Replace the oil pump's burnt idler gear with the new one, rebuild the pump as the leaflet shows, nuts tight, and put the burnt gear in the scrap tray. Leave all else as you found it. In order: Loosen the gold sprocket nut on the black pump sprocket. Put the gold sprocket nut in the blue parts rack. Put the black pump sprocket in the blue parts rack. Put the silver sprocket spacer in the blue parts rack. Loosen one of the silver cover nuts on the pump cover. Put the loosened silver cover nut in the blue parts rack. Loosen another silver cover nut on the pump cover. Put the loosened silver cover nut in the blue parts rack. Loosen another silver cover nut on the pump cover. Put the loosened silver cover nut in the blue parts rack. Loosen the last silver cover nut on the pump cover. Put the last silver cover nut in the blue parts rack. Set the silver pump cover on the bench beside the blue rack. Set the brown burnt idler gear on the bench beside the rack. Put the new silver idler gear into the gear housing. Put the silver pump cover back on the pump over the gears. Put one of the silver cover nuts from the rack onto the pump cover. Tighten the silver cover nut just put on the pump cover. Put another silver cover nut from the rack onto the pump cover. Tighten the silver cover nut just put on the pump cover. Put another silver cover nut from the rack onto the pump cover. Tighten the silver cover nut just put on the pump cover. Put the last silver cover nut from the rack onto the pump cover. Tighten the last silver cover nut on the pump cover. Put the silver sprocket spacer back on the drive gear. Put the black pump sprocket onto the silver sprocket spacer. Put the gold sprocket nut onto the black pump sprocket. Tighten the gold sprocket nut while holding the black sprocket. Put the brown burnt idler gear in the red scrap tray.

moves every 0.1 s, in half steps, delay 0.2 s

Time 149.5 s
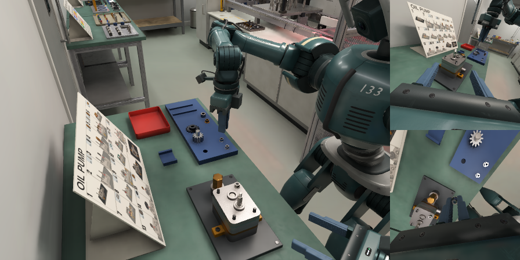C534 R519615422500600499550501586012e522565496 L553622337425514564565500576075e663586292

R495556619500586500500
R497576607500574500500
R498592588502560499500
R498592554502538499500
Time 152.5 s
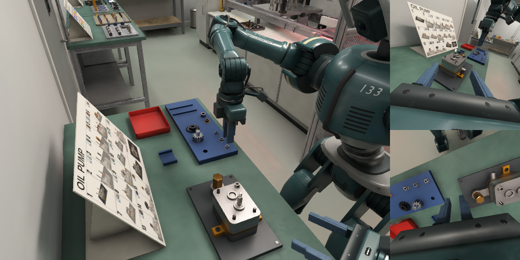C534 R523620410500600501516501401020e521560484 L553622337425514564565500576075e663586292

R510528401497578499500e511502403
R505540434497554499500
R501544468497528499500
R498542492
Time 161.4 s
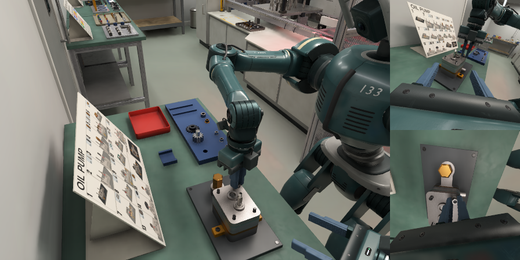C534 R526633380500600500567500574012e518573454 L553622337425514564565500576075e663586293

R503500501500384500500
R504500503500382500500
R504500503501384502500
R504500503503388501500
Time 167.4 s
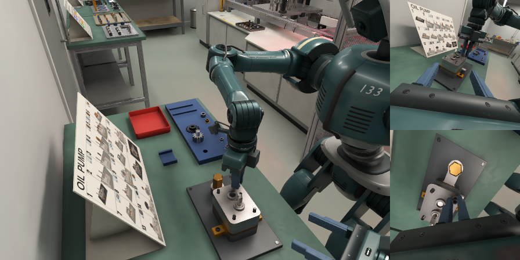C534 R526632379500600500540500592012e518574454 L553622337425514564565500576075e663586292

R504500503501384502500
R504500503501384502500
R504500503503386501500
R504500503503398501500
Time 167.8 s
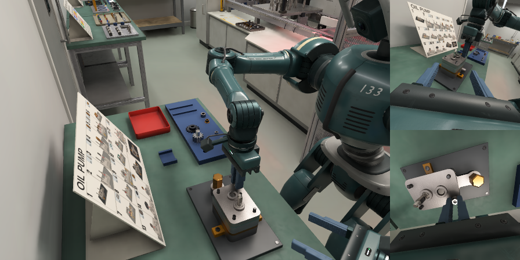C534 R526632379500600499444500583012e518577454 L553622337425514564565500576075e663586292

R504500503503416501510
R503500505502452499507
R502500504500484500500
hold
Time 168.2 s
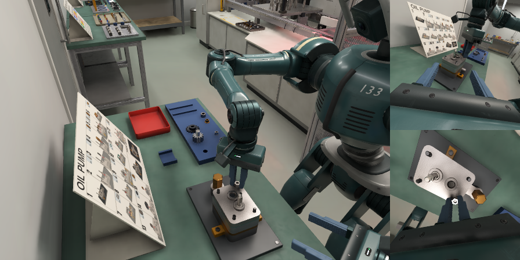C534 R526632379500600500407500537019e518578453 L553622337425514564565500576075e663586292

hold
hold
hold
R500500500500548500500e501490502
R500500500499596498500
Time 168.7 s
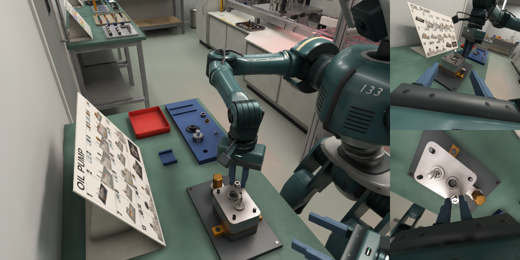C534 R526632380500600500406500534019e518578454 L553622337425514564565500576075e663586292

R502500499499610498500
R500500500501612497500
R500500500501612497500
R499500498500612500500
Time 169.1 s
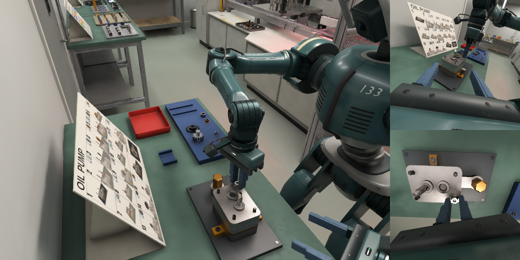C534 R526632380500600500449500586019e518577454 L553622337425514564565500576075e663586293

R500500500500612500500e502486499
R500500500499612498500
R500500500499612498500
R500500500499612498500
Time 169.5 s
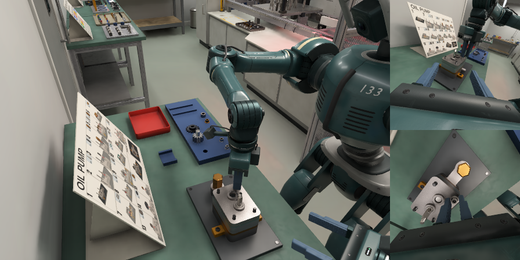C534 R526632380500600500533500595019e518575453 L553622337425514564565500576075e663586293

R500498500500612500500
R500498500500612500500e504482498
R500500500499614498500
R500500500499612498500
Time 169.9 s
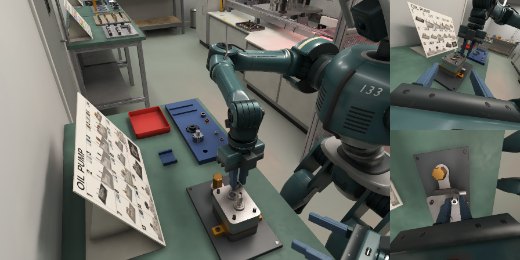C534 R526632380500600500593500537019e518573454 L553622337425514564565500576075e663586292

R500500500499612498500
R502500499499612498500
R502500499499612498500e504482495
R500500500502612499500
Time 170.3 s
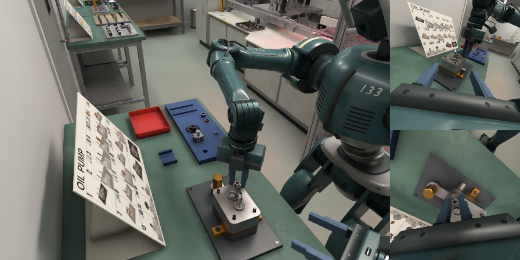C534 R526632380500600500588500453019e519570454 L553622337425514564565500576075e663586292

R500500500502610499500
R500500500499612498500
R500500500499612498500
R500500500500612500500
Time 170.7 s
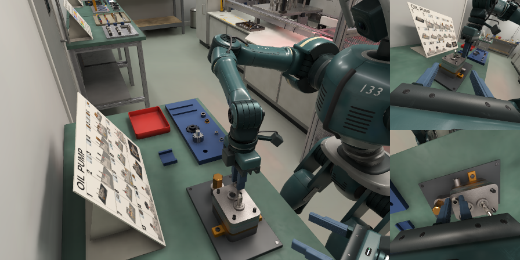C534 R526632380500600500522500402019e520567453 L553622337425514564565500576075e663586292

R500500500500612500500e509476495
R500500500499604498500
R500500500499570498500
R500500500500532500487
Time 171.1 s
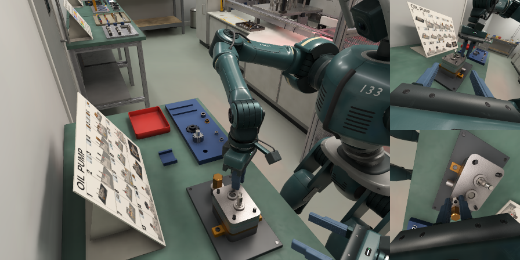C534 R526632380500600500441500419019e521563452 L553622337425514564565500576075e663586292

R500500500500510500500
hold
hold
R503500501500492500500
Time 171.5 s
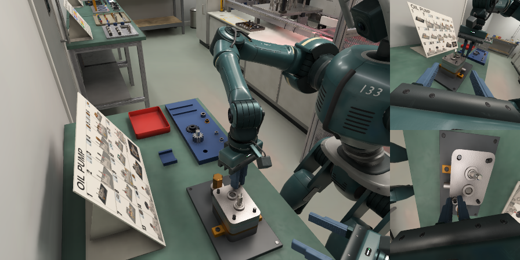C534 R526632379500600500423500436013e522561452 L553622337425514564565500576075e663586293

R501500502500450500500
R501498502503406501500
R501498502501386502500
R501498502501384502500
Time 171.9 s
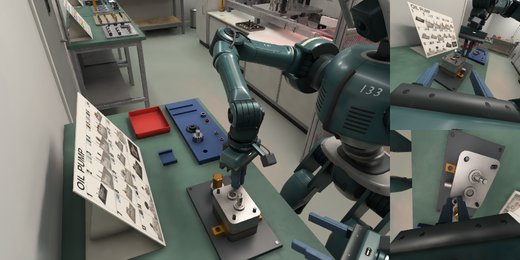C534 R526632379500600499442500418012e521562452 L553622337425514564565500576075e663586293

R501498502501384502500
R501498502501384502500
R501500502500384500500
R500500500500384500500
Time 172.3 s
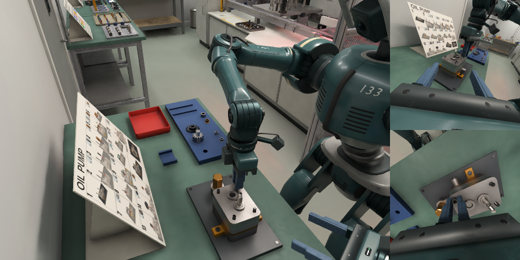C534 R526632380500600500527500404012e520566453 L553622337425514564565500576075e663586293

R500500500501384502500
R500500500501384502500
R502500499500384500500
R502500499500384500500
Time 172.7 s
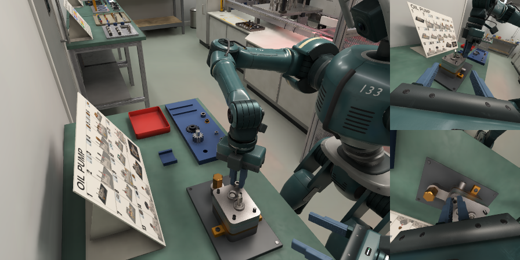C534 R526632380500600500592500461012e519570453 L553622337425514564565500576075e663586293

R503500501498384501500
R503500501500384500500e498504505
R503500501501384502500
R503500501501382502500
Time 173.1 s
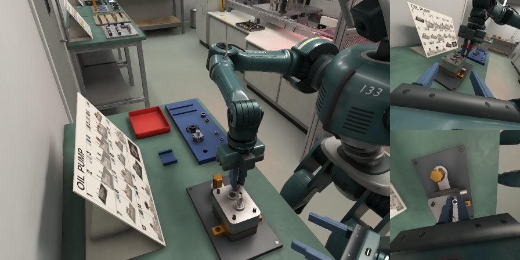C534 R526632380500600499588500547012e518573454 L553622337425514564565500576075e663586293

R503500501501384502500
R503500501500384500500
R503500501500384500500
R504500503501384502500
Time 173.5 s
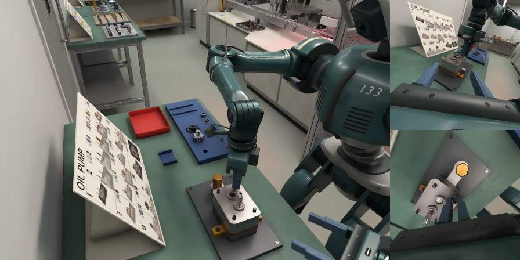C534 R526632379500600499518501598012e518574454 L553622337425514564565500576075e663586293

R504500503501384502500
R504500503503386501500
R504500503503398501500
R502500504503416501510
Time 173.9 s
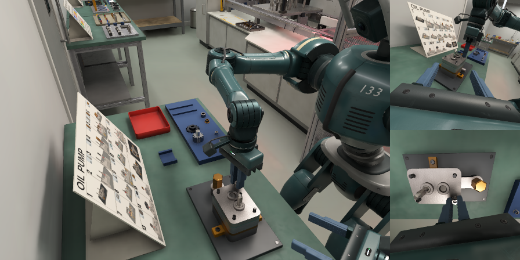C534 R526632379500600499435501576012e518577454 L553622337425514564565500576075e663586293

R502500504502450499507
hold
hold
hold
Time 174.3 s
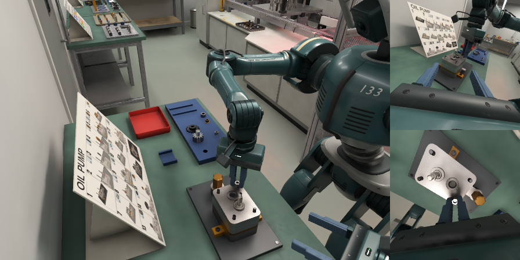C534 R526632379500600499406501534012e518578454 L553622337425514564565500576075e663586293

hold
hold
hold
R500500500500548500500
R500500500500596500500
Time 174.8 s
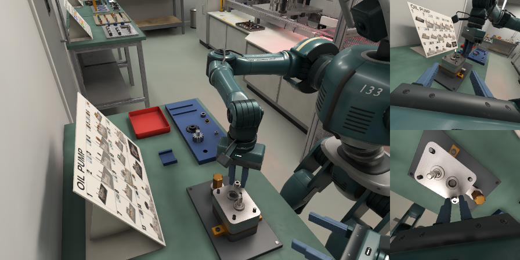C534 R526632380500600500406500534019e518578454 L553622337425514564565500576075e663586293

R500500500500610500500e502484499
R502500499499612498500
R502500499499612498500
R500500500499612498500
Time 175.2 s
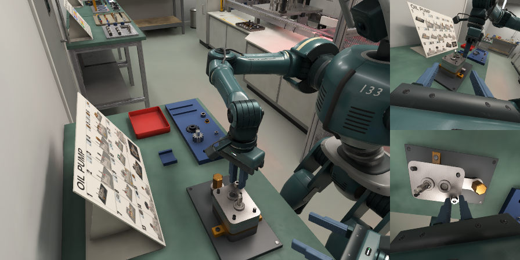C534 R526632380500600500440500580019e518576454 L553622337425514564565500576075e663586293

R500498500499612498500
R500500500499614498500
R500500500502612499500
R500500500502610499500e503484501
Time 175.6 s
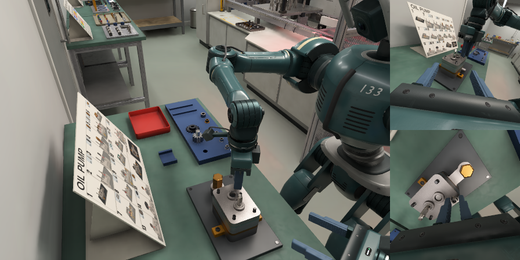C534 R526632380500600500522500598019e518575454 L553622337425514564565500576075e663586292

R500500500499612498500
R500500500499612498500
R500500500500612500500
R499500498500612500500
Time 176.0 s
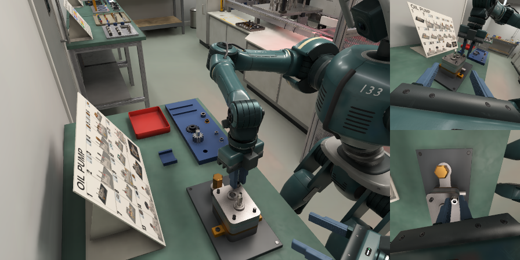C534 R526632380500600500588500547019e518572454 L553622337425514564565500576075e663586292

R500500500499612498500
R500500500499610498500e504484498
R500500500500610500500
R502498499500612500500
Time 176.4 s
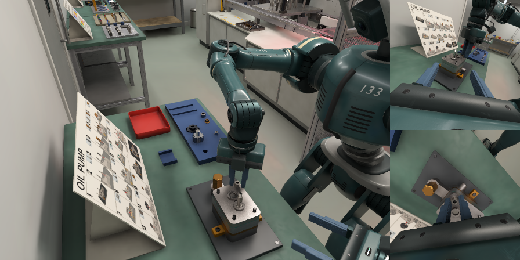C534 R526632380500600500593500463019e519571453 L553622337425514564565500576075e663586293

R502500499499614498500
R500500500499612498500
R498500501499612498500e505480497
R500500500499612498500
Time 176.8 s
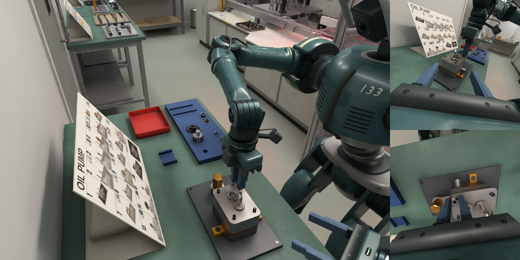C534 R526632379500600500533500405019e520567453 L553622337425514564565500576075e663586293

R500500500501612497500
R500500500501606497500
R500500500500570500500
R502498499500532500487
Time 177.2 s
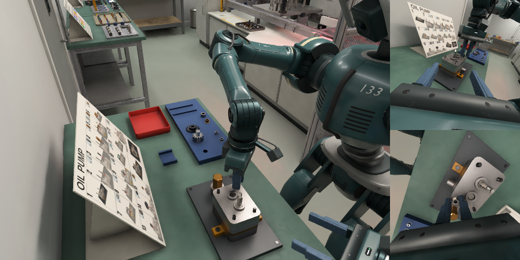C534 R526632380500600500449500414019e521563453 L553622337425514564565500576075e663586292

hold
R500500500500502500500
hold
R501500502500490500500
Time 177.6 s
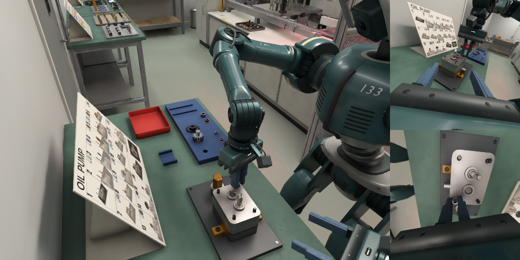C534 R526632379500600500423500436013e521562452 L553622337425514564565500576075e663586292

R501500502500450500500
R501500502501406502500
R501500502501386502500
R501500502501384502500
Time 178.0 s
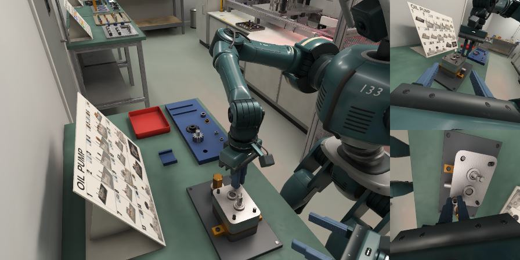C534 R526632379500600499434500424012e521563453 L553622337425514564565500576075e663586292

R501500502501384502500
R501500502501384502500
R500500500501384502500
R500500500500384500500
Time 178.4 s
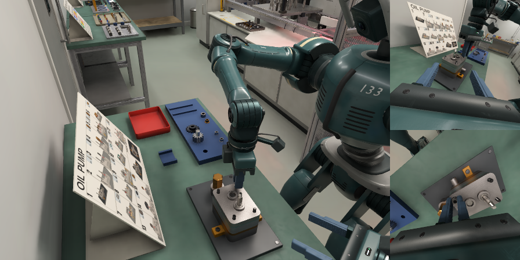C534 R526632380500600500516500401012e520567453 L553622337425514564565500576075e663586292

R500500500500384500500
R500500500501384502500e498508501
R502500499501384502500
R502500499500384500500
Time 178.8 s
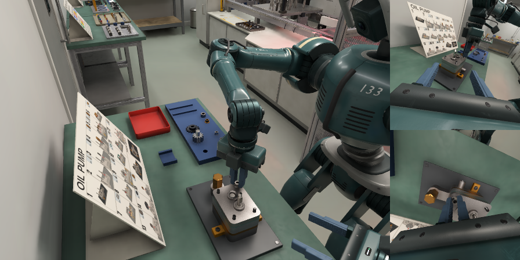C534 R526632380500600500587500452012e519570453 L553622337425514564565500576075e663586293

R502500499500384500500
R502500499500386500500
R503500501500386500500
R503500501500382500500
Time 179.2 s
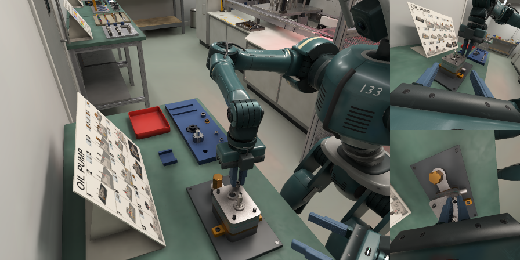C534 R526632380500600500592500538012e518573453 L553622337425514564565500576075e663586292

R503500501500382500500
R504500500501384502500
R504502503501384502500
R504502503500384500500
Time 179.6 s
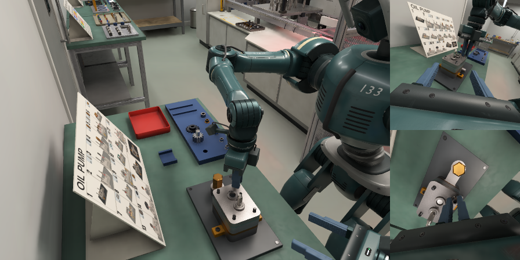C534 R526632379500600500529500596012e518575454 L553622337425514564565500576075e663586292

R504502503502384499500
R504502503503386501500
R504502503501394502500
R502500504500410500500
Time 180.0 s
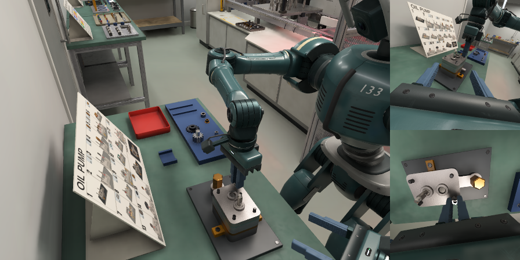C534 R526632379500600499444500583012e518577454 L553622337425514564565500576075e663586292

R502494504502446499500
R502488504
R502490504503498501500
hold
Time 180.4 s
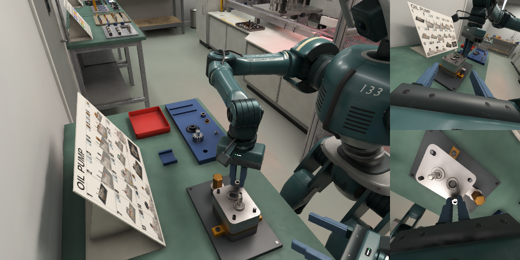C534 R526631379500600499405501533012e518578454 L553622337425514564565500576075e663586292

hold
hold
R499482503500502500500
R498464513500510500500e501474513
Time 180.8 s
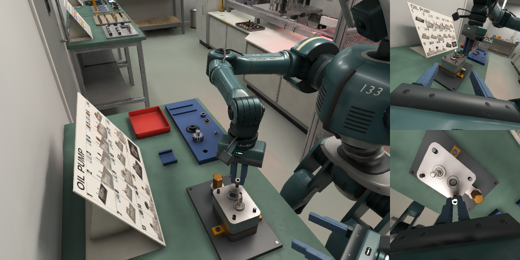C534 R526630380500600500405500532012e518577454 L553622337425514564565500576075e663586293

R495462544500538500500
R490468576499568498500
R483478603499588498500
R481488620499602498500
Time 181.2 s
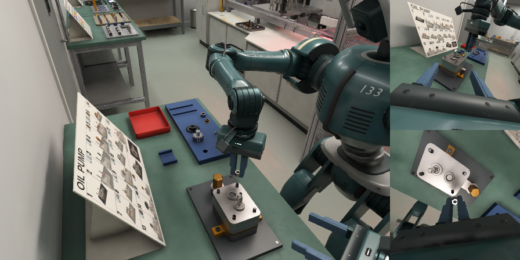C534 R525623386500600500414500551012e517572463 L553622337425514564565500576075e663586293

R483494626502608499500e511490624
R484500628502610499500e523492624
R484504628502610499500e534500628
R482508629501610497500e545508624
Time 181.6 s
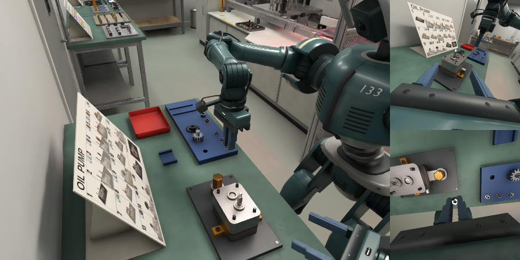C534 R522621409500600499464500593012e518571484 L553622337425514564565500576075e663586293

R482512629499610498500
R481518627500608500500
R483528626502606499500
R484540625502604499500
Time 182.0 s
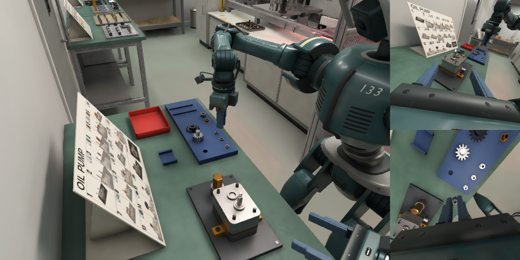C534 R519622437500600499547501589012e528573512 L553622337425514564565500576075e663586292

R485558613502596499500
R487574596503582501500
R492580564503554501500
R495574532501526502500
